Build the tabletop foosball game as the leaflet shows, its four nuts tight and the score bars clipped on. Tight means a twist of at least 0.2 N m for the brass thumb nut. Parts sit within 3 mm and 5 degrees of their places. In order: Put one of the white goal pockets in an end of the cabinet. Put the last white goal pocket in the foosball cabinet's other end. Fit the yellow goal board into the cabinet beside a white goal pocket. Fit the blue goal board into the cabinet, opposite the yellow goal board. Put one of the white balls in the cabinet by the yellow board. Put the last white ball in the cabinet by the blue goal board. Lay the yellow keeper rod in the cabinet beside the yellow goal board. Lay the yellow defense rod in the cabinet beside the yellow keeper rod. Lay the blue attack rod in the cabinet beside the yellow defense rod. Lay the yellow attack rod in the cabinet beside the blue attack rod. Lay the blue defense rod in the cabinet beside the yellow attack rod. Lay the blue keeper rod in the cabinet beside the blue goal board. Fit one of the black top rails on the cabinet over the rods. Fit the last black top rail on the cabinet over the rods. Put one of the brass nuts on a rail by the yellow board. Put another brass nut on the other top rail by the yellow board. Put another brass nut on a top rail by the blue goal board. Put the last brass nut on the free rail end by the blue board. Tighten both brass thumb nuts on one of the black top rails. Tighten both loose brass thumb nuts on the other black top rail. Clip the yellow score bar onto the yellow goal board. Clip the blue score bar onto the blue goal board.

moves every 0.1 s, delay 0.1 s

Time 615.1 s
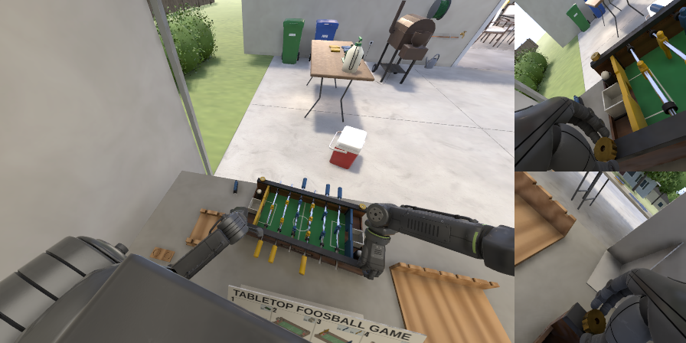C548 R591663287499600500476500403028t513519604i520558606m506559605r492534555l482533549e611569260 L486662326500600500496500400026t513479604i520442605m506441605r492466555l482468549e426626255

R499500499500506500500t500504500i500494500m500495500 L499499499500506500500t500497500i500504500m500505500
R499499499500509500500t500499500i500494500m500495500 L499499499500510500500t500497500i499500500m500499500
R500499499500520500500i499499500m500495500 L499499499500527500500t500499500
R500499498501533500500i499499499m500495500e510502485 L500500499500546500500t500496499i499503499m500504498
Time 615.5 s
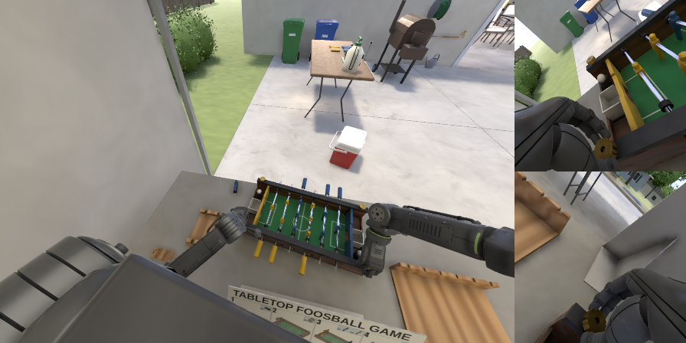C548 R591663287499600500468499405021t513519605i521553606m506553605r492534555l482533549e611569259 L486662326500600500488500401022t513477604i520444605m506442606r492466555l482468549e424625256

R500500499501543500500t500504500i499496499m500499500 L499500500500560500500t501491498i499506499m499508498r500500498l501499499
R500499500500548500500t501511498i499493498m499498498r500500499 L499500499500566499500t501486496i499508498m499509497l501499498
R500499501500549500500t501516497i499491498m499495497r500500497l501500498e515501473 L498499499499568499500m500507498r500500497
R500499501500549500500t501514497m499493497 L498499499499568499500t500486496i500505499l500500498
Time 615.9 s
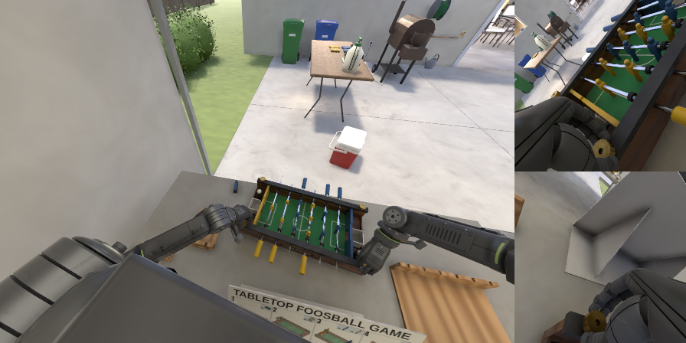C548 R592663287500600500429500430019t512520605i520551606m505553605r492534555l482533549e615570253 L487662326499600500430499428017t514476604i519447604m505445605r492466554l482467548e408615269

R500499500501549500500t501511498m500494498 L497499501499568499500i500504499r500500498l500500498
R500500500501548501500t501510498r500500498l500500498e514497468 L497499502499567499500r500500498
R501500500501548501500r500500498 L498499502499568498500r500500498l500500498e517486541
R501500500501548501500t501512497r500500498l500500498 L499499501499569498500
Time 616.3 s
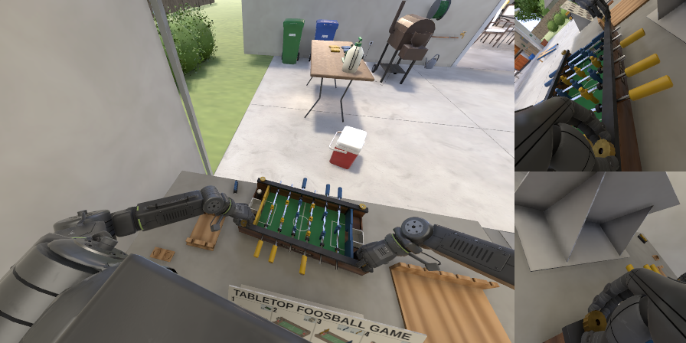C548 R591663288500600500403500477018t512521605i520551606m505553605r492534552l482533547e620570243 L486663326498600500400498496017t514476604i520448605m505445605r492466551l482467546e401599290

R500500500500549500500t502513496i498491497m500493497r500500498l500501498 L500499500499570498500t498487496r500500498l500499498
R500500500500549500500t502514496m499492497r500500498 L501499500499570498500e541497541
R501500500500549500500r500501498l500501498 L502498500499570499500e544485549
R501500500501546500500 L502498500499566500500r500499499l500499499e545475551
